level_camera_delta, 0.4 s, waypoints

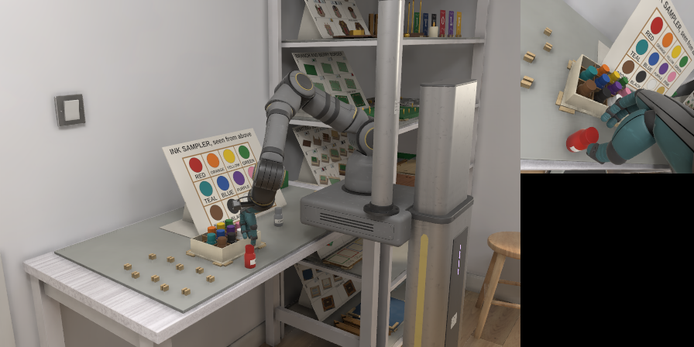R -37 471 1174, 0 100 0, -36 0 93, 35, tips 12 15 104, 17 63 105, 4 63 106. Base. Camera 559, -1 25 97, 100 2 0

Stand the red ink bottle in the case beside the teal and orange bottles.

R499523499500500500486t501511498i500492499m500493498 B500500500
